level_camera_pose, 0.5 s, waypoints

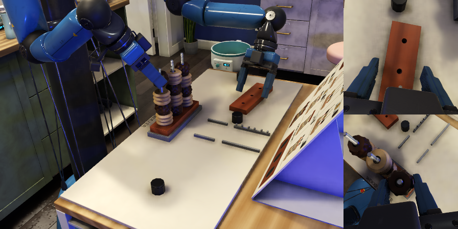R -64 385 851, 54 82 18, 33 -1 -94, 43. L 210 519 1008, -33 85 -42, -79 0 61, 74. Base. Camera 559, -4 50 86, 100 7 0
R484596463554582518533499406043 L552630502467585458421500561074 B500500500

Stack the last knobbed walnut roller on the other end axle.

R485601463552584518533500406058 L553633502468585458421500561034
